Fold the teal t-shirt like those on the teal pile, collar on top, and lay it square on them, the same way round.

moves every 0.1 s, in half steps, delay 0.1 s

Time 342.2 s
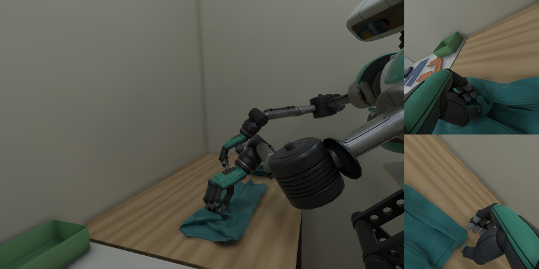C508 R530567492499600499403500523031t515524624i521570625m504570626r487571622l472573609e633514520 L510579426484599496595517526015t515467624i521439625m504436625r488439622l473438609e544530349

Lt501489497i500506498m500502499
Lt501486496i499507498m500503499
L503500500t502484494i499508497m500504498
Lr500501500
Li500507498m500503500l500501500
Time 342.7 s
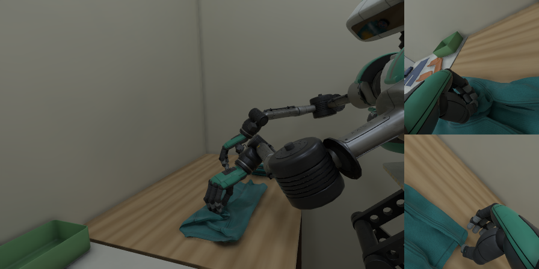C508 R530567492499600499403500523031t515524624i521570625m504570626r487571622l472573609e633514520 L511580426484599496595517526000t516457621i520443624m504440623r488443622l473441609e544530349

L502498499t502489495m500502500
Lr500501500
Lt502489496i499509497m500502500r500502500l500501500
hold
L501500502l500501500
Lt502489495i500511496m500502499r500501500l500502500
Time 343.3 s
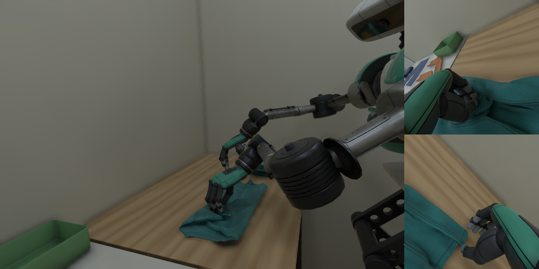C508 R530567492499600499403500523031t515524624i521570625m504570626r487571622l472573609e633514520 L511579426484599496595517526000t515455621i520443625m504443624r488445622l473442609e544530349

Lt502488495r500501500
hold
Li499510497
L502498499r500501500
L502492499l500501500
L500486500i499509497m500503500
